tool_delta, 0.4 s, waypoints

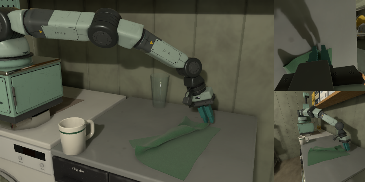R 278 414 914, 40 92 -1, 81 -36 -46, 13. Camera 440, 0 31 95, 100 0 0

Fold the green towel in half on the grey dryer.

R498518504492503501509
